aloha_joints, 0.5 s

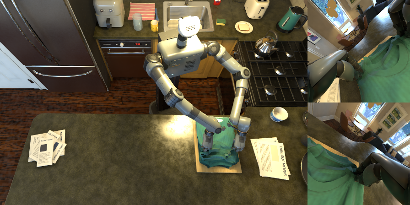R joints 97 15 -114 58 -106 63 -74, 646 11 117, 5 -3 -100, 85 -52 6, 0, tips 16 38 124, 24 52 125, 6 51 125, -14 43 56. L joints 47 49 -56 82 53 -42 21, 704 195 119, 6 -3 -100, -91 40 -6, 0, tips 16 -46 122, 24 -52 125, 6 -51 125, -13 -52 121. Torso joints 839. Base. Camera 841 -433 1459, -44 13 -89, 31 95 -1
[0.813, 0.854, -0.981, 1.433, 0.930, -0.725, 0.371, 0.00, 0.016, -0.046, 0.122, 0.024, -0.052, 0.125, 0.006, -0.051, 0.125, -0.013, -0.052, 0.121, 1.689, 0.255, -1.998, 1.009, -1.849, 1.093, -1.284, 0.00, 0.016, 0.038, 0.124, 0.024, 0.052, 0.125, 0.006, 0.051, 0.125, -0.014, 0.043, 0.056, 0.839, 0.000, 0.000, 0.000]

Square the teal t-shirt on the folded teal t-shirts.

[0.842, 0.835, -0.996, 1.400, 0.965, -0.778, 0.358, 0.19, 0.017, -0.024, 0.124, 0.026, -0.070, 0.125, 0.006, -0.069, 0.125, -0.015, -0.069, 0.121, 1.689, 0.255, -1.998, 1.009, -1.849, 1.093, -1.285, 0.00, 0.023, 0.080, 0.100, 0.022, 0.029, 0.114, 0.006, 0.033, 0.113, -0.013, 0.042, 0.056, 0.839, 0.000, 0.000, 0.000]
